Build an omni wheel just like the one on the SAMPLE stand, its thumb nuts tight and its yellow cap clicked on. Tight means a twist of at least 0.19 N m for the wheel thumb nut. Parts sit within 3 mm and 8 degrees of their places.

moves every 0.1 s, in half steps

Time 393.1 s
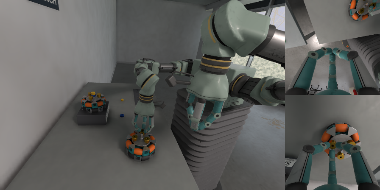C524 R504602379499600500482500402027t500481647i518514648m480509648e503545449 L537554324497600502455497589003t500510647i508495646m492495647e604513309

R495468494500450500500t500491500i515508500m483508500 L476566562532442525500
R494466492500426500500i502498499m500502499 L473578575541430529500
R493474490502410499500i496495499m507500499 L471584583549424528500
R489482492500404500500i495495499m508498499 L470588585554422525500
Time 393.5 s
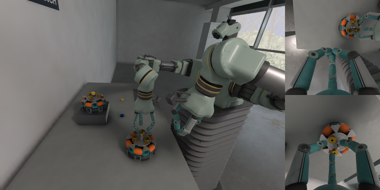C524 R503597377500600500525500403039t500475646i525515647m475514647e504539448 L531568337477595520427470561003t500510647i508495646m492495647e607530302

R490488489500402500500 L466590587561422522500
R489492490500402500500 L465594590568424518500
R490496489501402502500i499499500 L463594590576428515500
R489498490501402502500 L463596590578432511500
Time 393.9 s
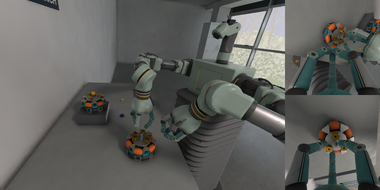C524 R501596375500600500569500428035t500475646i523513646m478512646e506535445 L525582350457582537415449515003t500510647i508495646m492495647e612551299

R490500489501402502500 L464594588580438506500
R489502490500400500500 L467588584577444503500
R489502490500400500500 L473572570567458501500
R489504490500400500500 L481554553552470502500
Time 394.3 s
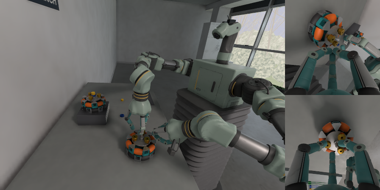C524 R498597372500600500599500486035t500475646i522513646m478512646e508534443 L518598366439558553421454459003t500510647i508495646m492495647e615570301

R490504489500402500500 L490530531529484502500
R490506489500402500500 L496512515513492500500
R490506489500404500500 L501500506
R490506489500410500500
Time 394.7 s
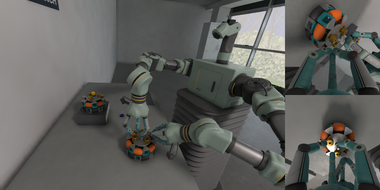C524 R497598369500600500591500542035t500475646i522513646m478512646e510534439 L517600368436553555423458451003t500510647i508495646m492495647e616576302

R492506493500426500500
R496504495500444500500
R498502501501468502500
R501500502
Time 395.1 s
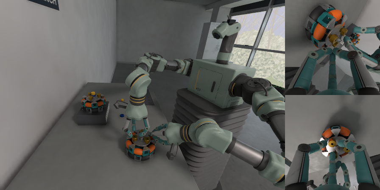C524 R495599368500600500573500568035t500475646i522513646m478512646e511534437 L517601368436553555423458451003t500510647i508495646m492495647e616576302

R502498504498496501500
hold
hold
R504510503 L501508502
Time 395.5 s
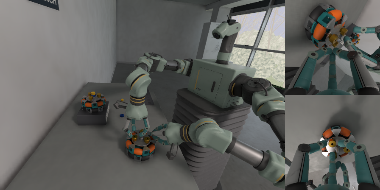C524 R495599368500600500572501569035t500475646i522513646m478512646e511534437 L517601368436553555423458451003t500510647i508495646m492495647e616576302

R503522501 L501518502499500503500
R503532501e500534491 L503526501
R503532501 L501526502
R504522503 L501526502
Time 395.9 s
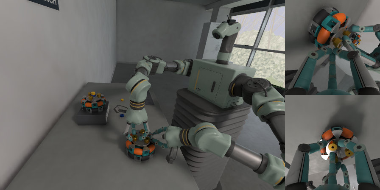C524 R496605368500600500573500569035t500475646i522513646m478512646e510538437 L517605368435553555424457451003t500510647i508495646m492495647e617578303

L502524504
L502518504
L500514504i505498503
Li507496504
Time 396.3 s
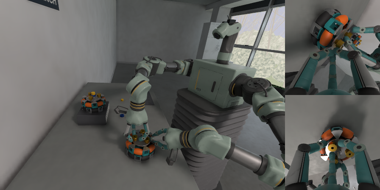C524 R496605368500600500573501569034t500475646i522513646m478511646e510539437 L517607367435553555424457451000t500511647i501499643m490495648e618579303

Rm500502501 Li510495505
Li511495506
Rt500504500i497498500m503500501 Li513494507
Ri496498500m504499500 Li514493507
Rt500504500i496498500m505498500 Li516493507
R499498503500500500500t500504500i496498500m505497500 Li517492507
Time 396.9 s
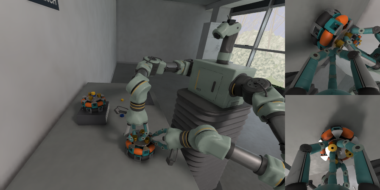C524 R496605368500600500573500569027t500479646i519511646m482511647e510539437 L517607367435553555424457451001t500511647i502498644m489495648e618579303

Rt500504500i496498500m505497500 Li518491507
Rt500502500i496498500m505497500 Li519491508
Rt500499500i501500500m505497500 Li521490508
Rt500504498i495497497m505497497 Li522490508
Rt500513494i485491491m514492491 Li523489508
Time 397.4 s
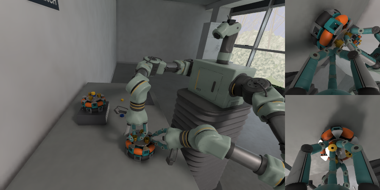C524 R496605368500600500573500569021t500480647i517510647m486508647e510539437 L517606368435553555424457451001t500511647i503498644m490494648e618579303

Rt500517492i479488488m518490487 Li524489508
R499498503500502500500m518490489 Li524488508
R500496504500514500500i482488490 Li525488508
R500496504500528500500 Li526488508
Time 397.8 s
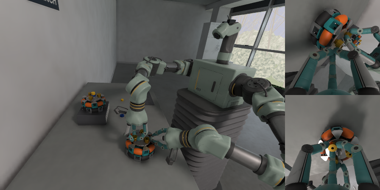C524 R496606368500600500574500567018t500482646i516510646m487507646e510539437 L517606368435552555424456451002t500511647i504498644m490494648e618579303

R500496504500540500500 Li527487509
R499498503500544500500t500516492i480488488m518489488 Li528487509
R500498504500544500500t500518491i476488486m519487487 Li529486509
R500498504500544500500t500520490i473487484m520484485
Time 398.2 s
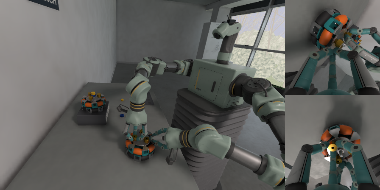C524 R496606368500600500588500548018t500482646i518507646m490509646e510540437 L517606368435552555424456451002t500511647i505497645m490495648e618579303

R500496504500544500500t500521489i471488482m520483484 Li530486508
R502496504500544500500m519483484 Li530485508
R501496502500536500500m518482485 Li531485508
R501496502500526500500i470490482 Li531484508
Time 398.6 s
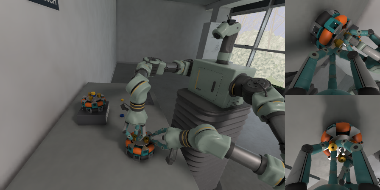C524 R496606368500600500597500525018t500482646i519506646m492509645e510540437 L517606368435552555424456452002t500511647i506497645m491495647e618579303

R501498502500500500500 L501498502500500500500
Rt501521489i468492482m515481486 Li531484508
Li530484508
hold
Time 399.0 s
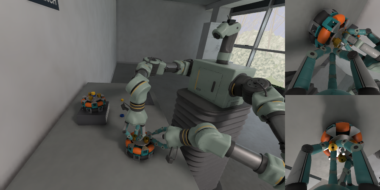C524 R496606368499600501597500525018t500482646i519507646m491509645e510540436 L517604368434552555424456452006t500510647i512493648m491495647e617578303

Rt501521489m516480485 Li524488506
Rt501520490i470490483m516482486
Rt500510496i485495494m508492495 Li522489505
Rt500499500i500500501m500501500 Li521490505
Rt500498500i501501500m499501500 Li520490505
Rt500497500i502502500m497501500 Li519491505
Rt500497500i502502499m496501500 Li518491505
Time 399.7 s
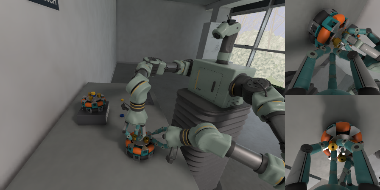C524 R496605368500600501597500525023t500479647i522508647m490510646e511540436 L517604368434552555425456452006t500510647i512493649m492495647e618578303

Rt500495500i503504499m491503500 Li517491505
Ri502504500m491503501 Li517492505
Rt500498500i499503500 Li516492505
Rm495501501 Li515492505
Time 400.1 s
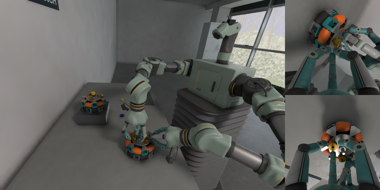C524 R496606368500600500597500525034t500475647i524512647m481513646e510540436 L517604367434552555424456452006t500510647i511494648m492495647e618578303

hold
Li514493504
Rm499500500
Li514493504
Li513493504
hold
Li513494504
R499498507500488500500 Li512494504
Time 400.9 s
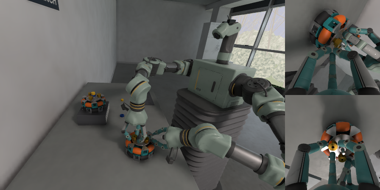C524 R496606368500600500597500525034t500475647i522512647m478513647e510540437 L517605367435552555424456452005t500510647i510494648m492495647e618578303

R498498510499472498500
R497498512499454498500 Li512494504
R498498510499446498500 Li511494503
R499498507500448500500
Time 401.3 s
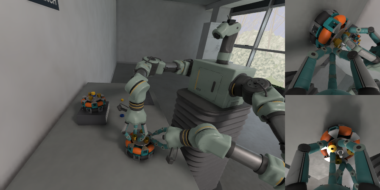C524 R495606369500600500587500549034t500475647i522512647m478513647e510540438 L517605367435552555424456452004t500510647i509495647m492495647e618578303

R502498504500454500500 Li511494503
R501498502500468500500 Li511494504
R501498502498482501500
hold
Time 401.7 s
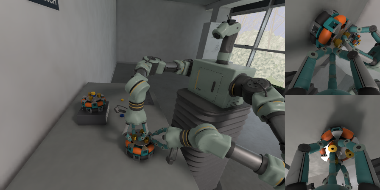C524 R495605369500600500577500564034t500475647i522512647m478512647e510539438 L517605367435552555424456452004t500510647i509495646m492495647e618578303

R502498504
R502498504500500500500 Li511494505
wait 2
Rt500501500i499500500m501501500 Li510495504
Rt500505500i495498500m504498500
hold
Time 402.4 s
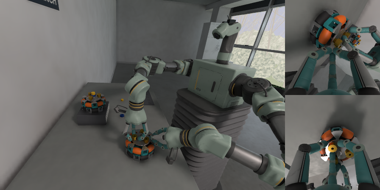C524 R495605369500600500577500564030t500478647i520511647m480511647e510539438 L517605367435552555424456452004t500510647i509495647m492495647e618578303

Rt500505500i495497500m504498500
Rt500505500i495497500m504498500 Li509495504
Rt500505500i495497500m504498500
Rt500500499i500500499m504498500
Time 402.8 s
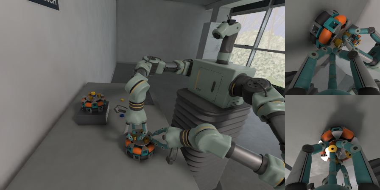C524 R495605369500600500577500564022t500481647i517510648m484509647e510539438 L517605367435552555424456452004t500510647i509495647m492495647e618578303

Rt500499499i500500499m502499500
Rt500510496i487492494m510494495
Rt500518492i478487488m519489488 Li509495503
hold
R502498504500508500500
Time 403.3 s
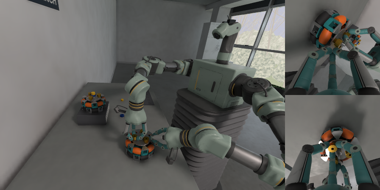C524 R495606369500600500577500564019t500483646i516509647m485508646e510539438 L517605367435552555424456452003t500510647i508495647m492495647e618578303

R502498504500522500500
R502498504500536500500
R502498504500542500500
R502498504500544500500t500517492i476488486m519488488
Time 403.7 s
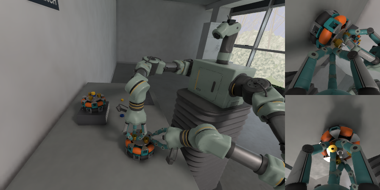C524 R495606369500600500588500548018t500483646i517508647m487510646e510539438 L517605367435552555424456452003t500510647i508495647m492495647e618578303

R502498504500544500500t500520490i473487483m520486486
R502498504500544500500t500522489i470486481m521483484
R502496504500544500500t500522488
R503496505498540501500i469489481m519482485
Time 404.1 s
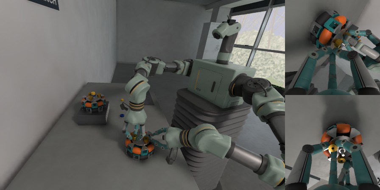C524 R495606369500600500597500524018t500483646i518506647m490511645e510540438 L517605367435552555424456452003t500510647i508496647m492495647e618578303

R503496505498530501500m517481485
R502496504500522500500
R503496501499516498500t501522488i469492481m517478484
R503496501499514498500 Li509494504
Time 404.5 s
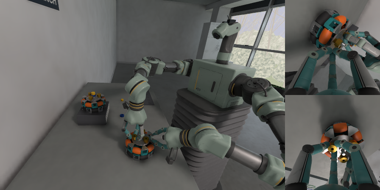C524 R495606369500600500599500511018t500483646i516504646m489512645e509540438 L517605367435552555424456452003t500510647i509496647m492495647e618578303

R503496501498514501500t501522488i469494482m517476484
R503496501500520500500
R503496501500530500500t501522488i469496482m516474483
R503496501500532500500
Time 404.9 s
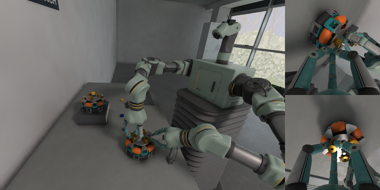C524 R495606369500600500600500498017t500483646i516504646m489513645e509540438 L517605367435552555424456452003t500510647i509496647m492495647e618578303

R503496501498528501500t501522488i469497482m515472483
R503496501498520501500
R502496499498518501500t501522488i469498483m514471483
R502498504500498500500 L501498502500500500500
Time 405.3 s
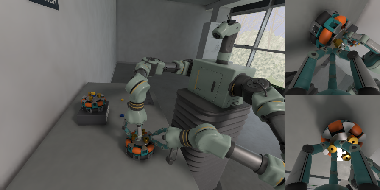C524 R495606369499600500599501486017t500483646i516504646m489512645e509540439 L517605367435552555424456452003t500510647i509496647m492495647e618578303

Rt501522488i469499483m514469482 Li508493504
Rt501522488i469500483
Rt501522488 L502500504
Rt501522488i470498484 Li507495503
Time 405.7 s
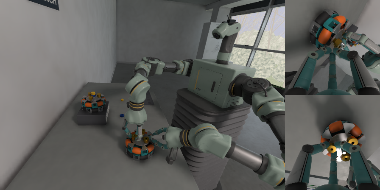C524 R495606370500600500600501490017t500482647i514507646m488511646e509540439 L517605367434552555424456452005t500510647i510494648m492495647e618578303

Rt501516492i479497489m515480487
Rt500505498i494499498m504494498 Li506496502
Rt500499500i501500500m499501500
Rt500498500i502501500m498501500 Li505496502
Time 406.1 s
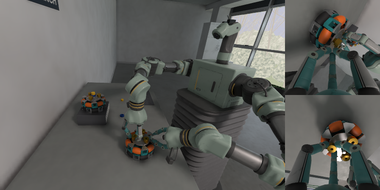C524 R495606370499600500599501490021t500480647i516507646m488513646e509540439 L517605367434552555424456452004t500510647i510494648m492495647e618578303

Rt500497500i502502500m496501500 Li505497502
R501498502t500496500i504503500m496501500
Rt500495500i506505500m493500501
Ri505504500 Li504497502
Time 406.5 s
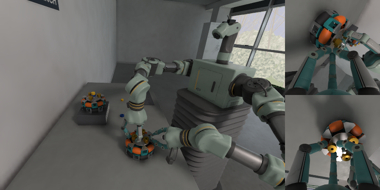C524 R495606369500600500599501490031t500476647i520510646m482514646e509540438 L517605367434552555424456452004t500510647i509494647m492495647e618578303

Ri502503500m495499500 Li504497501
Li504498501
Ri501502501
Ri501502501
Ri501503501 Li504498502
hold
Ri501503500
hold
R503492505500498500500i502502500 Li503498502
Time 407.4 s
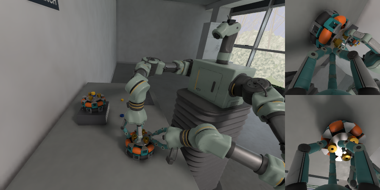C524 R495606369500600500599500490034t500474647i521512646m478513646e509540438 L517605367435552555424456452004t500510647i509495647m492495647e618578303

R506470508500490500500i502502501
R510450513500478500500
R520444524500456500500i500499500 Li503499501
R531454532500434500500
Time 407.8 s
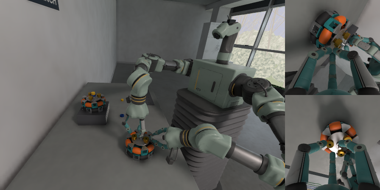C524 R496600371499600500600501501036t500474647i523514647m478513646e509535440 L517605367435552555424456452004t500510647i509495647m492495647e618578303

R539476541499414498500
R540494543499408498500
R536510538499418498500
R527514529500438500500 L499492503500502500500
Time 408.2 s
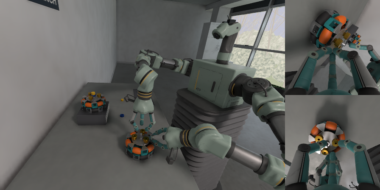C524 R503597377500600500587500550035t500474647i522513647m478513646e505532448 L517605367435552555424456452004t500510647i509495647m492495647e618578303

R518512518500464500500 L495470498497508499500
L487450491496516497500
R503500505 L477444480495532494500i499500500
L467456472495548494500i498501499
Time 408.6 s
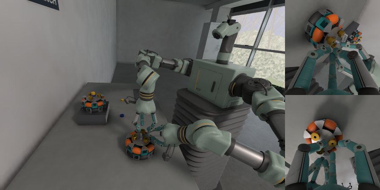C524 R505599379500600500578500563035t500474647i522513647m478513646e504532450 L515599365443555561418457462005t500510647i511494648m492495647e614574302

L460478466497562495500i497501499
L456496463502568499500
L460510468505564502500
L470520474508550503500
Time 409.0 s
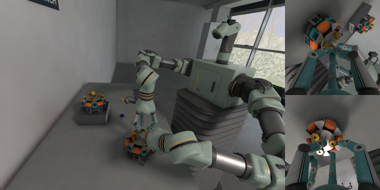C524 R504599379500600500578500563035t500474647i522513647m478513646e504532450 L508598359470555578409458494003t500510647i508495647m492495647e598572306

L482518486505532502500
L493512494
L500502500
hold
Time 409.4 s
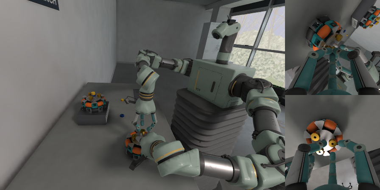C524 R505599379500600500578500563035t500474647i522513647m478513646e504532450 L507601357478553582409458503003t500510647i508495647m492495647e590572309

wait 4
R502498504
hold
hold
R500500504 L502498504
R502510504 L503506505501502502500
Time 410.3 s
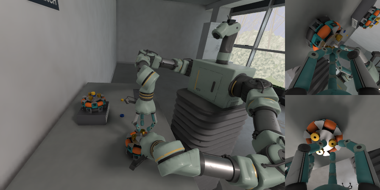C524 R505599379500600500578500563035t500474647i522513647m478513646e504532450 L506601357478553582409458503003t500510647i508495647m492495647e590572309

R502522504502498499500 L503516505
R504532503 L501524506
R503532501 L502526504
R501522502 L502526504
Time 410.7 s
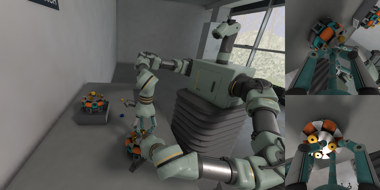C524 R505604379500600501577499564035t500474647i522513647m478513646e504535449 L506604358478553582410457503003t500510647i508495647m492495647e590574310

L502524504
hold
L503512505i504498502
L501510506i506497503
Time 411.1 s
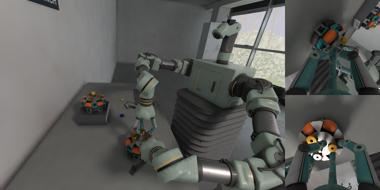C524 R505606379500600501577500564035t500474647i522513647m478513646e504536449 L507607357478553582410457503001t500511647i503498644m490495648e590575310

Li508496503
Li509495504
R502498504t500505500i496498500m503498501 Li510495505
Rt500506500 Li512494506
Rt500506500i495497500m504497500 Li513493506
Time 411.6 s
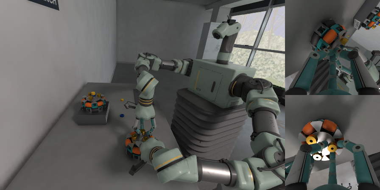C524 R505606379500600501577499564028t500479647i519511647m480512647e504536449 L507607357478553582410457503001t500511647i503498644m490495648e590575310

Rt500506500i495497500m505497500 Li514493506
Rt500501500i495497500m505497500 Li515492507
Rt500500499i495497500m505497500 Li516492507
Ri499500499m505497499 Li517491507
Rt500511496i490494495m510494495 Li518491507
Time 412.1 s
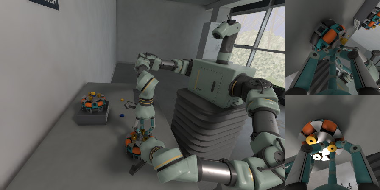C524 R505605379500600501577499564022t500479647i516509647m485509647e504536449 L507606357478553582410457503001t500511647i503498644m490495648e590575310

Rt500519492i480489488m519489488 Li519490508
Rt500519491i479488487m519489487 Li520490508
R501498502498502501500t500517492i481489488m518489488 Li521489508
R501496502498514501500 Li522489508
R501496502500530500500m517488489 Li522489508
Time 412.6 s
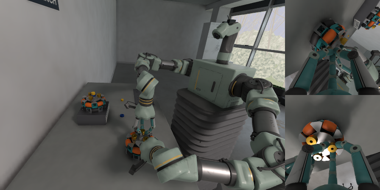C524 R505606379500600500580500560018t500482647i515508646m486509646e504536449 L506606357478553582410457503002t500511647i504497645m490495648e590575310

R501496502500540500500 Li523488508
R501496502500544500500t500518492i479490488m518486488 Li524488508
R500496504500544500500t500520490i476489485m520485485
R500496504499544498500t500521489i473489483m522483484 Li525487508
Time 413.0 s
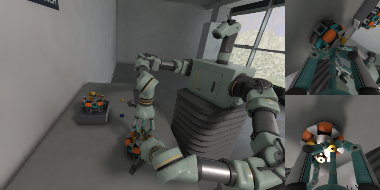C524 R505606379500600500592500538018t500483647i517506646m487510646e504537449 L506606357478552582410457503002t500511647i505497645m490495648e590574310

R500496504499544498500t500522488i471489482m523482482 Li526487508
R502496504500544500500i470491482m522481483 Li527487508
R502496504500536500500m520480483
R502496504500526500500i469493482m520478483 Li528486508
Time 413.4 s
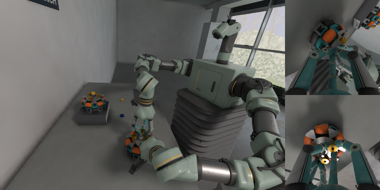C524 R505606379500600500599500516018t500483646i518504646m489511646e503538449 L506606358478552582410457503002t500511647i506497645m491495647e590574310

R500496504500518500500
R500496504500516500500i468495482m519477483 Li528486508
R501498502500500500500 L501498502500500500500i528485508
R501498502 Li529485508
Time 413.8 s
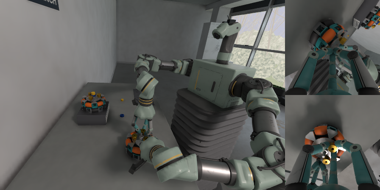C524 R505606379500600500599500511018t500483646i517506646m488511646e503538449 L506605358478552582410457503004t500510647i509495647m491495647e590574310

Rt501521488i468495481m519476482 Li528485508
hold
Rt501521489i468494481m519475482 Li522489506
Rt501520489i472490482m520477482
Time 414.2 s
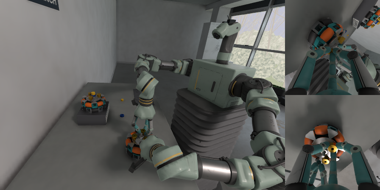C524 R505606379500600500599500513018t500482647i513511646m487510646e503538449 L506604358478552582410456503006t500510647i513493649m492495647e590574310

Rt500510496i487494494m511490494 Li520490506
Rt500500499i502498500m500501500 Li519490506
Rt500499500i503499500m499501500 Li518491505
Rt500498500i503499500m497501500 Li517491505
Rt500497500i503500500m497501500 Li516491504
Rt500494500i505502500m493502500 Li516492504
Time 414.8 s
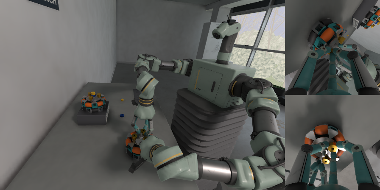C524 R505606379500600500599500513024t500480647i518511647m485512647e503538449 L506604358478552582410456503006t500510647i512494649m492495647e590574310

Ri505502500m494501500 Li515492504
Rt500497500i503502500m495500500 Li515492504
Li515492504
Li514493504
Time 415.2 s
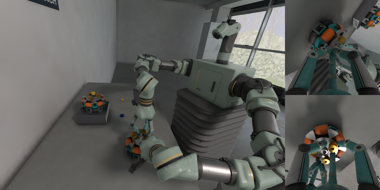C524 R505606379500600500599500513034t500475647i522513647m479513647e503538449 L506605358478552582410457503005t500510647i510494648m492495647e590574310

R501498502500486500500m499500500 Li514493504
R501498502500466500500 Li513493504
R501498502500442500500
R499496503500428500500 Li513493504
